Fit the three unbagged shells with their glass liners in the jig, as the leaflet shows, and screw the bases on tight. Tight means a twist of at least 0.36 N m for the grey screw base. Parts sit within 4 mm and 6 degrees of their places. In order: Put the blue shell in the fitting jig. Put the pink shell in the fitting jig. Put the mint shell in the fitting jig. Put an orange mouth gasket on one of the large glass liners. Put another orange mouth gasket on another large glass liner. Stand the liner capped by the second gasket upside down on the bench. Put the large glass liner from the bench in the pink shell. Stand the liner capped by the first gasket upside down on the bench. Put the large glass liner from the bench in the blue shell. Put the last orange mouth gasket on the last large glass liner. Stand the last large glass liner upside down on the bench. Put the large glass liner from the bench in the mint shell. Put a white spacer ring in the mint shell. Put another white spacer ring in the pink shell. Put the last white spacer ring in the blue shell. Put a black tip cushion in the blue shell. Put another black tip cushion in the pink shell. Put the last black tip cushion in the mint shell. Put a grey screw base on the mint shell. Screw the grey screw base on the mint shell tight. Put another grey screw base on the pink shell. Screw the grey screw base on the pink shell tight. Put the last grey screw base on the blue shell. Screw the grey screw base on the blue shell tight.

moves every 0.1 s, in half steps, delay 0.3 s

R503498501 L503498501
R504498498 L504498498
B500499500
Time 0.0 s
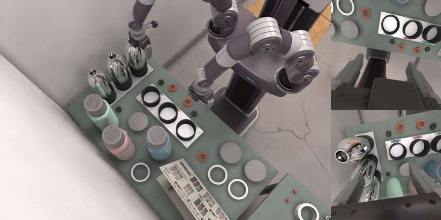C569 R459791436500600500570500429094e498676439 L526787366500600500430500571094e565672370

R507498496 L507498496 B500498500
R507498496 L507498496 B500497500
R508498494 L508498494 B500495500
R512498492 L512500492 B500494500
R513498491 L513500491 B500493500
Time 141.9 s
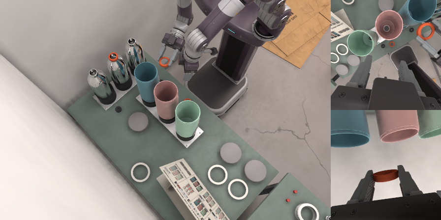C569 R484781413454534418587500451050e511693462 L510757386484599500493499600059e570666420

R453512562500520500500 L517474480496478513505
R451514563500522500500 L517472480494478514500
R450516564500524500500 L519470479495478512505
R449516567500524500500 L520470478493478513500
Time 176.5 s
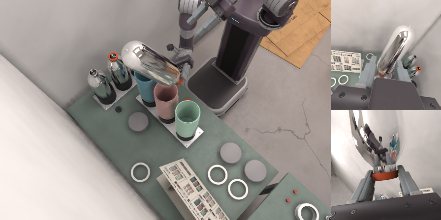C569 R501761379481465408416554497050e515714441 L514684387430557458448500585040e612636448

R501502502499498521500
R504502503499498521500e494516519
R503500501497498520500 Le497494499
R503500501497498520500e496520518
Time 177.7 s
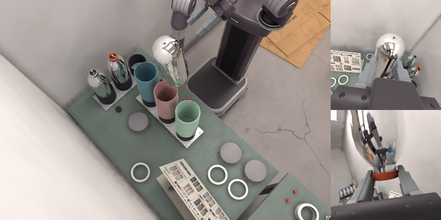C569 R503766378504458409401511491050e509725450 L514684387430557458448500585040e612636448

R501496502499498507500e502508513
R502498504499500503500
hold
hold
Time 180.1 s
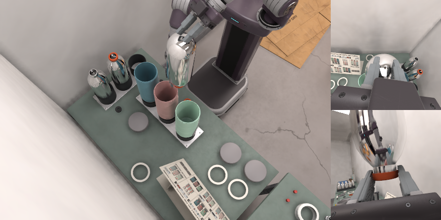C569 R503766378512455411401495489050e510731457 L504686381431559458448500585028e601635441

hold
hold
L501498502
L498498501
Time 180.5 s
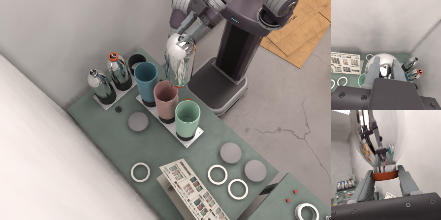C569 R503766378512455411401495489050e510731457 L504687381431559458447500585026e601635441

L494500501
L491500500498502501503
L490498498498502501496
L493498499
L493498499501500502493
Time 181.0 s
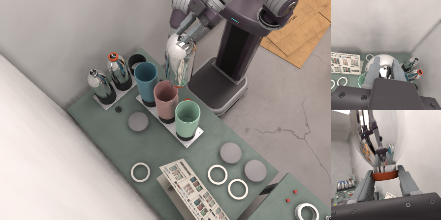C569 R503766378512455411401495489050e510731457 L503687380431559458448500585026e600635440

L494500501
L496500502
L497500504
hold
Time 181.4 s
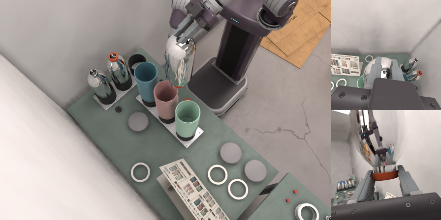C569 R503766378512455411401495489050e510731457 L501687379431559458448500586020e599635439

L501500502
L501502502
hold
R501496502 L502498504
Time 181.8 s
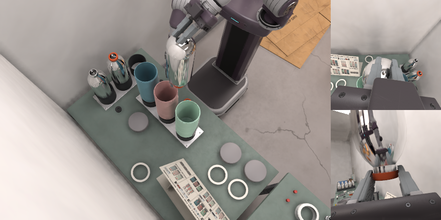C569 R503767378512455411401495489050e510731457 L500687379430558458448500586020e598635439

hold
hold
hold
hold
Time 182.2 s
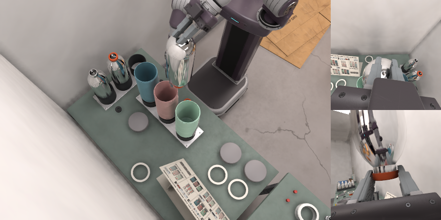C569 R503767378512455411401495489050e510731457 L500687379430558458448500586020e598635439

hold
L503498505
L504498507500500500495
hold
L503498505
L502498504500500500495
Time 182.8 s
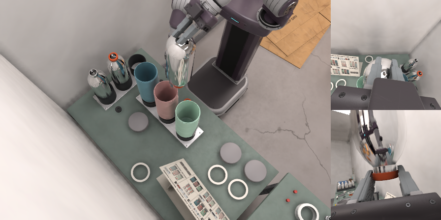C569 R503767378512455412401495489050e510732457 L500687379430558458448500586021e598635439

R501496502500500500500
L502498504500500500497
hold
L502498504500500500497
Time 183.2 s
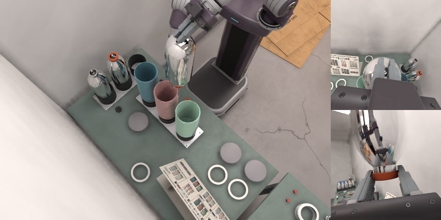C569 R503767378512455411401495489050e510731457 L500687380430558458448500586011e598635439

hold
hold
hold
hold
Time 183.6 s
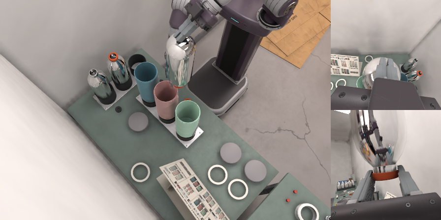C569 R503767378512455411401494489050e510732457 L500687380430558458448500586000e598635439

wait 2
L502500504499500498510
hold
L502498504500500500500
hold
L502498504500500500528
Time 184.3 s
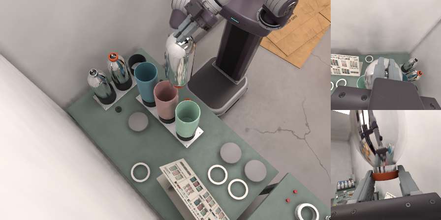C569 R503767378512455412401494489050e510732457 L500687380431559458448500586010e598635439

hold
L501498502501500497529
L501498502502500495500
L501496502504500494527
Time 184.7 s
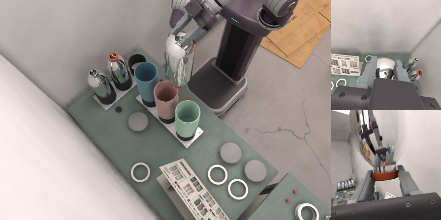C569 R503767378512455411401495489050e510731457 L501687380431559458448500586038e598635439

L501498502504500491500
L500502500504500491500
L500506500504500491500
L501510502505500493500
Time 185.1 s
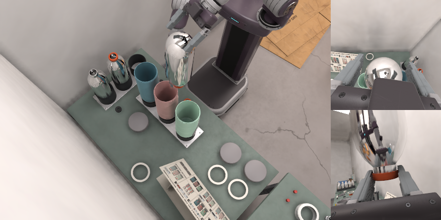C569 R503767378512455411401495489050e510731457 L500687380433562459448500586093e597635439

L502516504505500493500
L502514504504500494500
L502510504502500495500
L502506504
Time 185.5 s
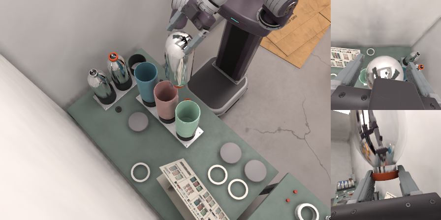C569 R503767378512455411401495489050e510731457 L500689379437568462448500586093e595636437

hold
hold
hold
hold
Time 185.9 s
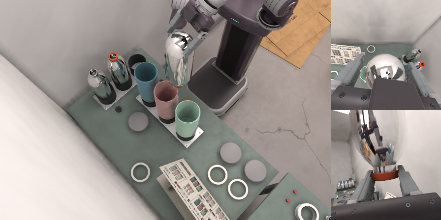C569 R503767378512455411401495489050e510731457 L500692379440571463448501586093e593636436

L502500504
hold
L500502504
hold
L502502504
L504502503
L503504501
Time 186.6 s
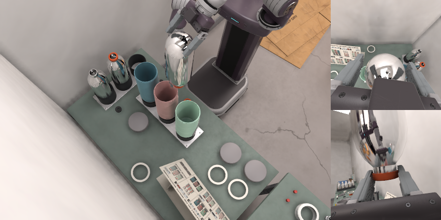C569 R503767378512455411401495489050e510731457 L500692379440570463448501586093e593636436

L501504502
R501496502 L502498504
hold
hold
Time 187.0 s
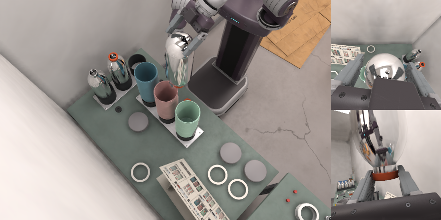C569 R503767378512456411401495489050e510731457 L500693379439570463448500586093e593636436

hold
hold
hold
hold
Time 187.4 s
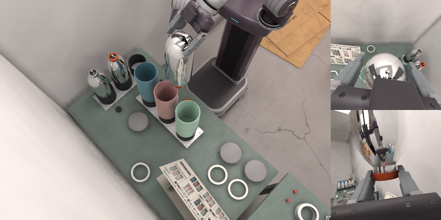C569 R503767378512455411401495489050e510732457 L500693379440571463448501586093e593636436

L500498504
L498498505
L499500507
hold
L501502506
hold
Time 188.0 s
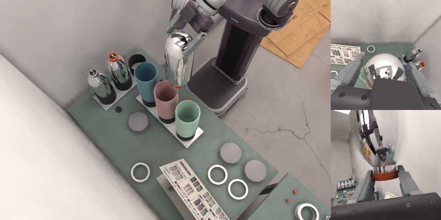C569 R503767378512455411401495489050e510732457 L500693380440571463448501586093e593636436

L502502504
hold
L502502504
L502502504
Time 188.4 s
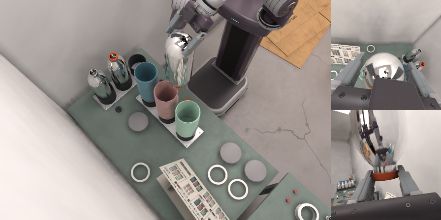C569 R503767378512455411401495489050e510732457 L500693380440571463448501586093e593636436

L502502504
hold
L502502504
L502502504
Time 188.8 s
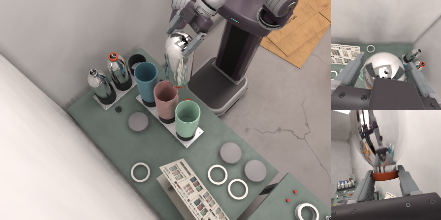C569 R503767378512455411401495489050e510732457 L500694380439570463448501586093e593636436

L502502504
L501502502
L501504502
hold
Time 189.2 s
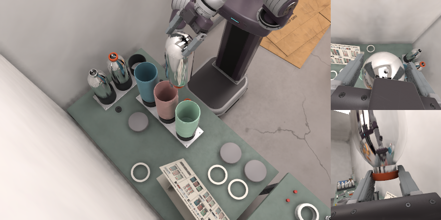C569 R503767378512455411401495489050e510732457 L500695380439570463448501586093e593636436

L504504503
L503504501
R501496502500500500500 L502498504500500500500
hold
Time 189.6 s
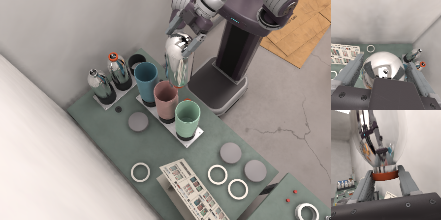C569 R503767378512456411401495489050e510732457 L499695380439570463448501586094e592636436

hold
hold
hold
hold
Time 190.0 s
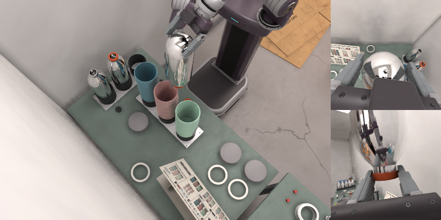C569 R503767378512456411401494489050e510732457 L500695380439570463448501586094e593636436

L502498504500500500486
hold
hold
hold
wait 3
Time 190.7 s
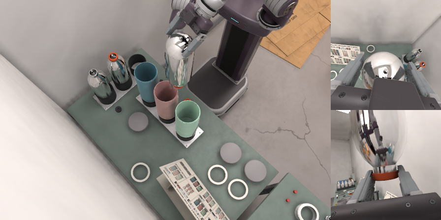C569 R503767378512456411401494489050e510732457 L500695380439570463448501586092e592636436

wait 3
L502498504
L502496504
hold
L500496504
L500496504
hold
hold
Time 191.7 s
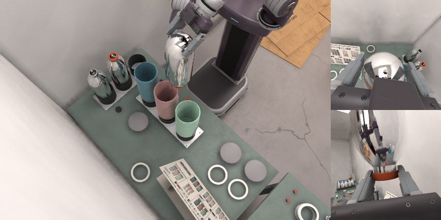C569 R503767378512456411401494489050e510732457 L500695380439570463448501585091e593636436

hold
L502498504502500499500
hold
hold
L502500504500500500514
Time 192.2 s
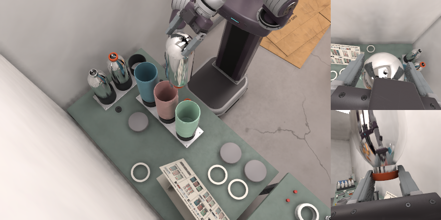C569 R503767378512456411401494489050e510732457 L499695380440570463448501585089e593636436

hold
hold
hold
hold
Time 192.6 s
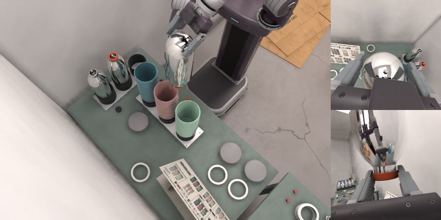C569 R503767378512456411401495489050e510732457 L500695380440571463448500585094e592636436

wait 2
L502500504
L502502504
L502502504
L502502504
L502502504
L501502502
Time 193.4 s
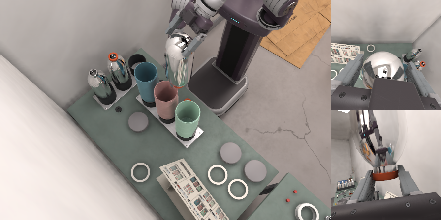C569 R503767378512456411401495489050e510732457 L500695380440571463448500585094e592636436

L501504502
hold
R501496502 L502498504
hold
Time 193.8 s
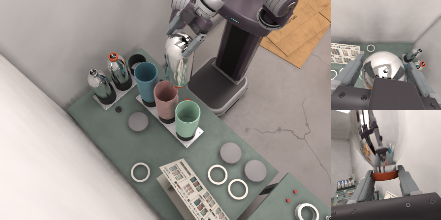C569 R503767378512456411401495489050e510732457 L500696380440571463448500585094e592636436

hold
hold
hold
hold
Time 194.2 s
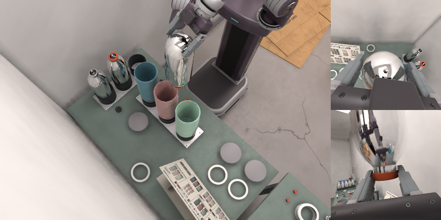C569 R503768378512456411401495489050e510732457 L500696380440571463448500585094e592636436

L502498504500500500497
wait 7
R503496501500500500500
R503496501503500501500
R501496502505500502500
R501496502510500502500
R501496502512500501500e500480509
R503498501513500503500
R503498501513500503500
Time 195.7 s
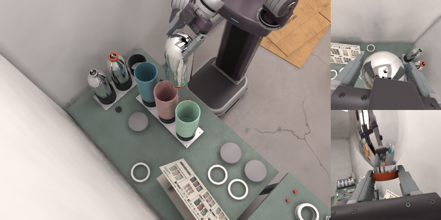C569 R503768378512458410401495489050e510731457 L500696380440571463448500585093e592636436

R504498503514498502500
R501496502514498502500
R501498502513498503500
R501498502513500503500
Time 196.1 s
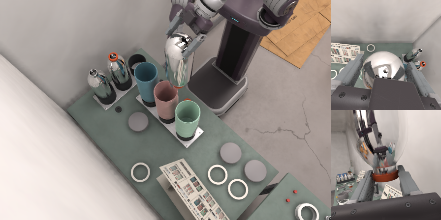C569 R503768378512467406401495489050e510726459 L500696380440571463448500585093e592636436

R503498501514500502500
R503498501514498502500
R501498502514498502500
R501498502513498500500
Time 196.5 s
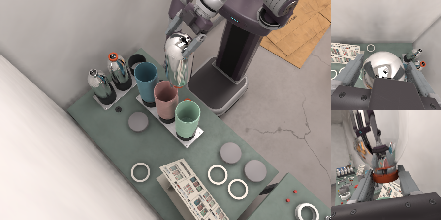C569 R503768378512476404401496488050e509720459 L500696380440571463448500585093e592636436

R503498501513500500500
R503498501515500499500
R503496501515498499500
R501496502513498498500 L502498504500502500497
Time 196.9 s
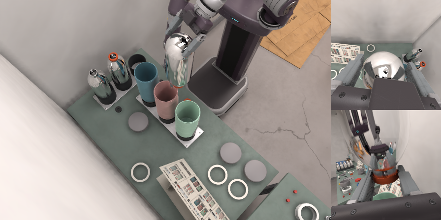C569 R503768378513486402401497487050e509715460 L500696380440571463448500585093e592636436

R501498502513498498500
R501498502513498498500 L502498504500500500500
R501496502508500498500
R501496502505500497500
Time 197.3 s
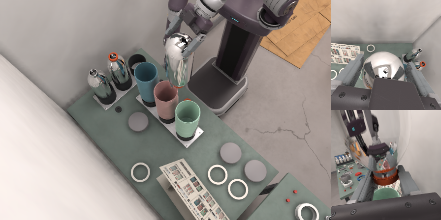C569 R503769378513496401401498487050e509709461 L500696380440571463448500586092e592636436

L502498504
hold
hold
R503496501501500497507
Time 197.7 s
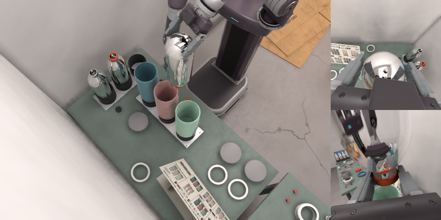C569 R503769378514501401401499486050e510706462 L499696380440571463448500585092e592636436

hold
hold
R501494502
hold
R501492502
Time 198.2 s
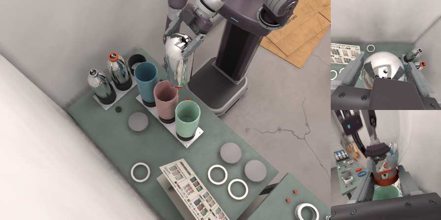C569 R503769378514502401401500486050e510705462 L499696380440571463448501585092e592636436

R501492502
R501492502
R501492502
R501492502
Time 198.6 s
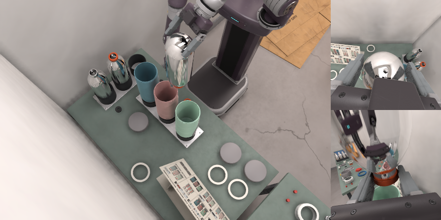C569 R503768378514503401401500486050e510705462 L499695380440571463448501585092e592636436

R501490502
hold
R501490502
R501498502 L502498504500500500500
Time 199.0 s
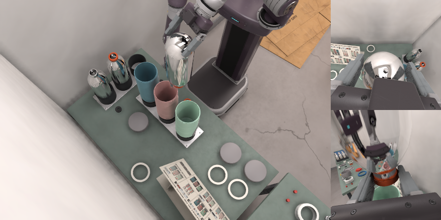C569 R503768378514503401401500486050e510705462 L499695380440571463448501585092e592636436

R501498502
hold
R502498504500500500500
hold
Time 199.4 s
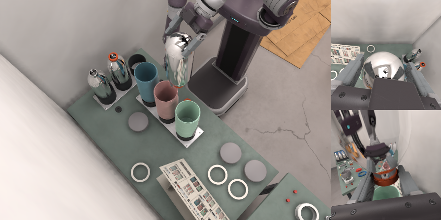C569 R503768378514502401401500486050e510704462 L500695380440570463448501585092e592636436

hold
R502496504497500499490
hold
hold
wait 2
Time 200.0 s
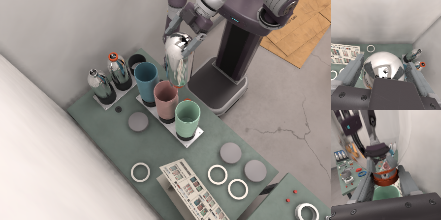C569 R503768378514502401401500486050e510705462 L499695380440570463448500585092e592636436

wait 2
L502494504
L502488504
L504476503
L505470502
L507472505500500500503
L510478506500502500500
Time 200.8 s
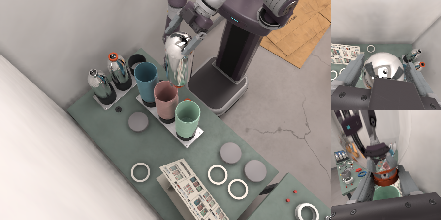C569 R503768378514502401401500486050e510705462 L499693380440571463448500585089e592636436

L513484507500506500496
L513490507500512500493
L515494508500518500500
L518494509500522500497
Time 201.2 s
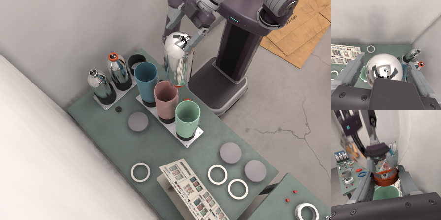C569 R503768378514502401401500486050e510705462 L501688380439571464449501586092e594635437

L520496508500524500500
L520496508500526500500
L515496508500522500500
L512496505500516500500
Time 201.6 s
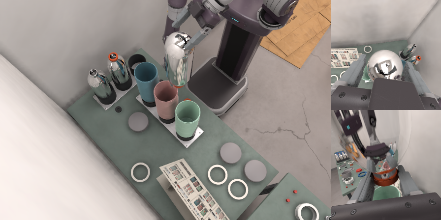C569 R503768378514502401401500486050e510705462 L504687382435571473462500592082e597635438

hold
hold
hold
R500496504500502500500 L505498504500502500500
